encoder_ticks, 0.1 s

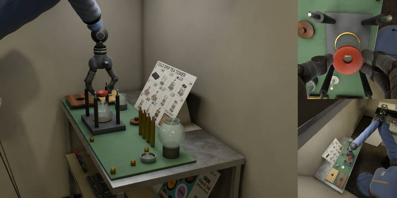R joints 125 25 -117 118 -66 22 -9, 650 -62 189, 0 0 -100, -99 -16 0, 50, tips 0 -37 176, 15 35 178, -15 37 178. Torso joints 601. Base. Camera 482 -1605 643, 24 92 -31, 97 -25 1
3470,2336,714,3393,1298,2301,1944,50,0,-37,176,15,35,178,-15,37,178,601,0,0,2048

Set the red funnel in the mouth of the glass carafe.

3454,2335,707,3396,1307,2278,1947,36,0,-27,174,15,29,176,-15,29,176,602,0,0,2048
